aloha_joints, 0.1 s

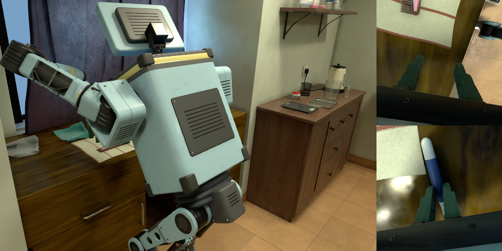R joints 111 18 -92 59 85 -81 -56, 642 -152 783, 0 0 -100, 99 12 0, 13. L joints 154 33 -129 132 100 -58 -4, 373 154 874, 1 1 -100, -100 2 -1, 50. Torso joints 364. Base. Camera -731 745 1399, 63 -69 -36, -73 -69 4
[2.685, 0.574, -2.260, 2.304, 1.738, -1.015, -0.075, 0.46, 1.932, 0.321, -1.603, 1.027, 1.477, -1.417, -0.973, 0.12, 0.364, 0.000, 0.000, 0.000]

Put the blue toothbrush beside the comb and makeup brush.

[2.685, 0.573, -2.260, 2.304, 1.738, -1.015, -0.076, 0.46, 1.962, 0.336, -1.587, 1.077, 1.486, -1.458, -0.943, 0.08, 0.364, 0.000, 0.000, 0.000]
